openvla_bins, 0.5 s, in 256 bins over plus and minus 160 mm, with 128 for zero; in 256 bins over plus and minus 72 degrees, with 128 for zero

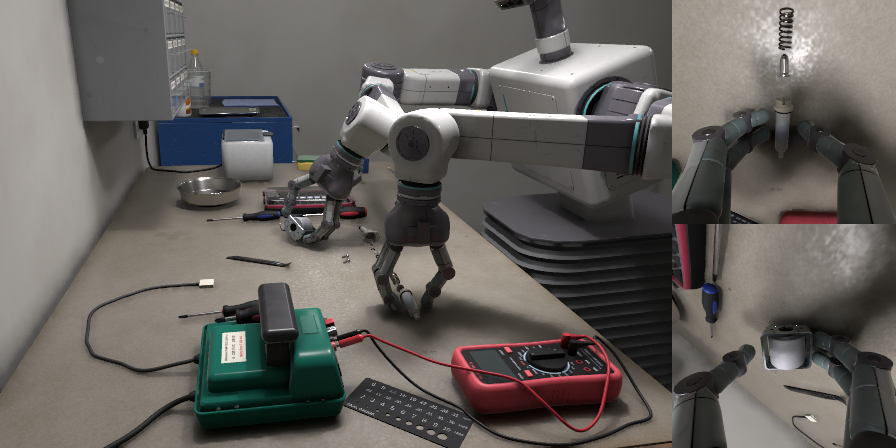R -69 -3 1039, -55 75 37, 63 66 -41, 61, tips 0 -40 146, 12 38 147, -12 39 146. L 111 109 792, -2 94 34, 99 -2 13, 29, tips 0 24 146, 12 -23 147, -12 -23 147. Camera 381, 2 -94 -33

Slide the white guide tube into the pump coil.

128 128 128 128 129 129 108 128 132 128 128 123 127 128 124 128 128 129 128 128 128 128 46 128 124 127 128 133 128 128 134 127
